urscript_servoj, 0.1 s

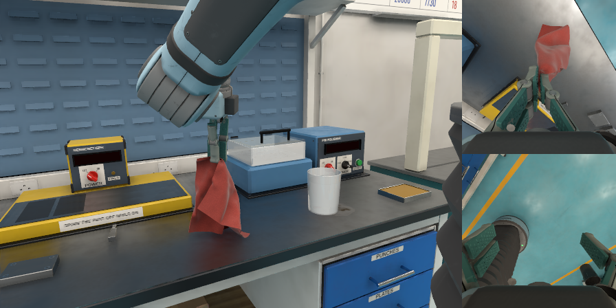R joints 68 21 46 9 -115 -16, 522 -387 269, 0 0 -100, 0 -100 0, 120. L joints 30 49 80 41 -103 -96, 419 511 199, 16 11 -98, -98 -5 -17, 2. Torso joints 431. Camera -171 233 339, 90 37 -21, 37 -93 -4
servoj([1.1905, 0.3737, 0.7961, 0.1493, -2.0067, -0.2858]) # right
rq_move(0) # right
servoj([0.5232, 0.8604, 1.4004, 0.7083, -1.7992, -1.6815]) # left
rq_move(250) # left
set_torso([0.431])

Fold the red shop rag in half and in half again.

servoj([1.1917, 0.3737, 0.7940, 0.1493, -2.0059, -0.2861]) # right
servoj([0.5496, 0.8533, 1.4403, 0.6872, -1.8254, -1.5199]) # left
rq_move(255) # left
